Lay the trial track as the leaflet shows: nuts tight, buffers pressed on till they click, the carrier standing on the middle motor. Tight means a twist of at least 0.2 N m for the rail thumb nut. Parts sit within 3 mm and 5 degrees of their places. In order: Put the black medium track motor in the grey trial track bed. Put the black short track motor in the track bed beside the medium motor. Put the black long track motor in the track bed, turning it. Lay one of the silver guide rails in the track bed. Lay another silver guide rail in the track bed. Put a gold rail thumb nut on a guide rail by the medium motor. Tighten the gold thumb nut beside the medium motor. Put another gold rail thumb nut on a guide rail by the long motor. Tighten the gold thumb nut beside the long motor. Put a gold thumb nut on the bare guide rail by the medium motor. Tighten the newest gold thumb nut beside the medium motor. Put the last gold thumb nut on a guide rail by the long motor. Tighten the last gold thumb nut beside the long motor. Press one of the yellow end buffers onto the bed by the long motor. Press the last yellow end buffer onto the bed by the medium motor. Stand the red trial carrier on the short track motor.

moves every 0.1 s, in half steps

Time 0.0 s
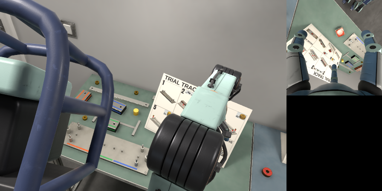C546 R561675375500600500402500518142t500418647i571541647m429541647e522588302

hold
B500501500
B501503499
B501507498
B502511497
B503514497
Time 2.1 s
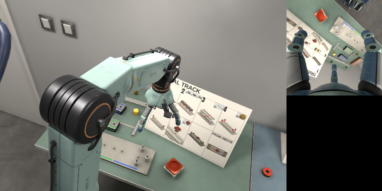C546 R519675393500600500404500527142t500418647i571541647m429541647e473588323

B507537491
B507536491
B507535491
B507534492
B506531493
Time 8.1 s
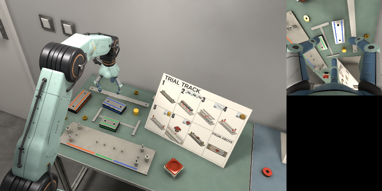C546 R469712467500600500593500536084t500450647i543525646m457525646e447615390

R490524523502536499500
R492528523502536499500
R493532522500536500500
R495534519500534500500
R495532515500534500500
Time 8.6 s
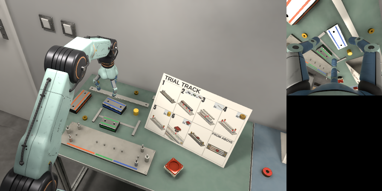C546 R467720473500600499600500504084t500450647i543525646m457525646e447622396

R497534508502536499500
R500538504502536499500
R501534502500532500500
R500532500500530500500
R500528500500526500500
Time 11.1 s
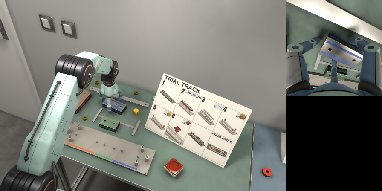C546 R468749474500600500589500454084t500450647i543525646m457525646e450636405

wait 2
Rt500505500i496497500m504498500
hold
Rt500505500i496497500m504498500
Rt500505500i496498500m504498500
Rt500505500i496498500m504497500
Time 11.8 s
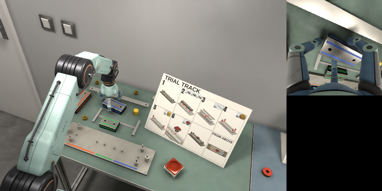C546 R468749474500600500589500454073t500456647i539522646m461523646e450636405

Rt500505500i496498500m504497500
Rt500505500i496498500m504498500
Rt500505500i496498500m504498500
Rt500505500i496498500m504498500
Rt500505499i494497499m506497499
Rt500514496i483490495m517490495
Rt500522492i472484489m528484489
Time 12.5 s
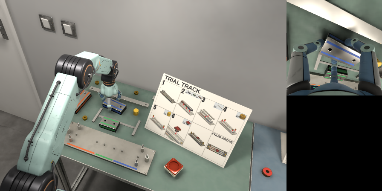C546 R467749474500600500589500454061t500463647i534519646m466519646e450636405

Rt500525491i470483487m530483487
Rt500523492m530485487
Rt500522492
Ri470485487
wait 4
R502498499
hold
hold
hold
R500490500i470486487m530486487
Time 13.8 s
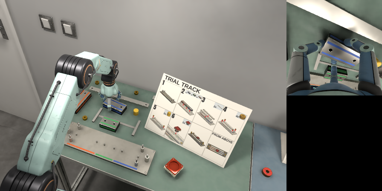C546 R468749474500600500589500454057t500465646i533518646m467518646e450637405

R500480500
R500466500
R500454500t500518493i469486486m531486486
R499436498t500516495i468486486m532486486
R502430493
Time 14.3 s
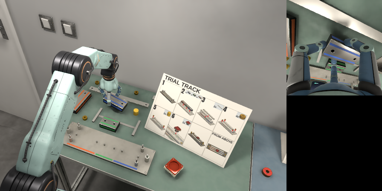C546 R468738473500600500589500454054t500469645i533518646m467518646e449631402

R507438480500498500500
R512448465i467487486m532487486
R515466449497498499500
R515482440497498499500
R518494437499496498500i467488486m533488486
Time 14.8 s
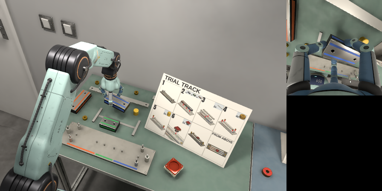C546 R471729462499600501590501456054t500470645i533518646m467518646e450619393

R519496439
R519496439498496501500
R521496438t500514495i466487485m534488485
R522498436497498499500
R521498434499496498500
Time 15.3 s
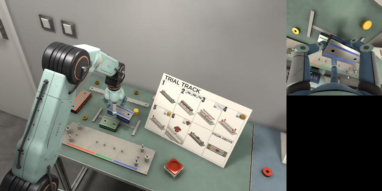C546 R477729445499600500591501459054t500470645i533518646m467519646e452611384

R520496434t500513495i467489485
R520496434497498499500
R520496436497496499500
R522496436
R522496436499498498500t500512496m533489486
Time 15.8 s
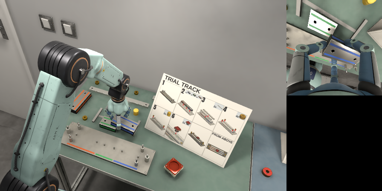C546 R483729427499600501592501462054t500470645i533519646m467519646e454605375

R521498434499496498500
R520500434
R520498434497496499500
R520498436t500511496i466489485m534489485
R520498441499498498500
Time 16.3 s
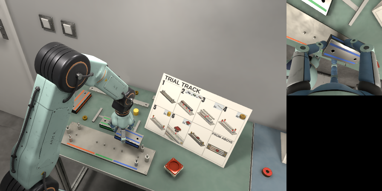C546 R489730409499600500594501465054t500470645i533519646m467519646e455600366

R518498446499498498500
R517496455t500510497i466490486m534490486
R512498465497498499500
R508496477
R504496488i466490485
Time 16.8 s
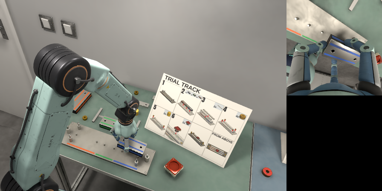C546 R492730400499600500594501466054t500470645i533519646m467519646e457598361

Rm534490485
Rt500509497
hold
Ri465491485
R496504500498498494500m534491485
R492512501498498490500
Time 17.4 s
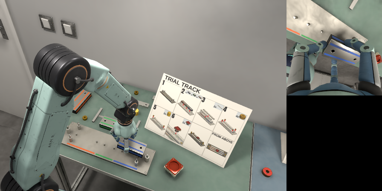C546 R492731400501600499594499467054t500470645i532519646m467519646e456598362

R488518502498500488500t500508498
R488520502498500488500
R492520501498500490500
R494522502499500492500i466491485
R496524501m535492485
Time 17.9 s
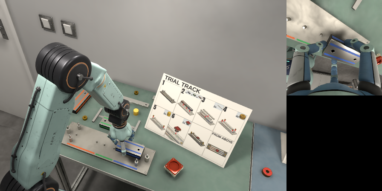C546 R490738400509600498594491467055t500470645i532519646m467519646e456600366

R497524499t500507498
R499520498i465492485
R500516500
R498508501
hold
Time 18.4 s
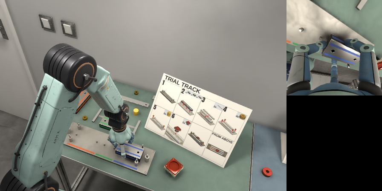C546 R489743400509600498594491467055t500470645i532519646m467519646e458603370

hold
hold
R502496499
R504498499
hold
R502498499
